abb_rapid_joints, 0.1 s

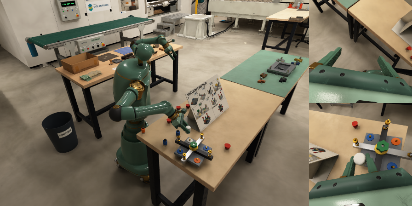R joints 82 107 -72 129 -129 61 25, 447 -482 137, 67 -10 -74, -14 -99 0, 31. L joints 71 123 -36 129 -85 74 -13, 368 436 278, 61 -11 -79, -17 -99 0, 110. Torso joints 257. Base. Camera 346 -1427 953, -9 83 -55, 100 8 -5
T_ROB_R: MoveAbsJ [82.2,106.8,-71.7,129.3,-128.8,60.6,25.3], vmax, fine, tool0;
T_ROB_R: g_MoveTo 30.9;
T_ROB_L: MoveAbsJ [71.4,122.9,-35.8,128.9,-84.9,74.4,-13.5], vmax, fine, tool0;
T_ROB_L: g_MoveTo 110.0;
Set_torso [257.0];
Set_base [0.0,0.0,0.0];

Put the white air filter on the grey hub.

T_ROB_R: MoveAbsJ [81.2,109.2,-76.3,130.9,-131.0,55.1,28.7], vmax, fine, tool0;
T_ROB_R: g_MoveTo 0.1;
T_ROB_L: MoveAbsJ [71.3,122.8,-35.8,128.8,-85.0,74.4,-13.4], vmax, fine, tool0;
Set_base [0.2,0.0,0.0];
